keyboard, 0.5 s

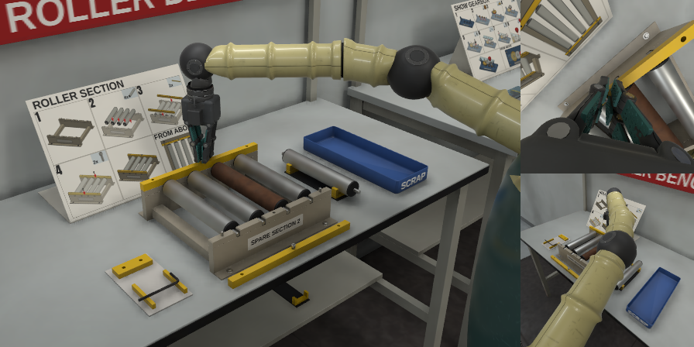R -142 666 1359, 0 100 0, 95 -1 -30, 8. Camera 783, 0 47 88, 100 1 0

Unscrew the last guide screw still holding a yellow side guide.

> a12 s3 q55 x8
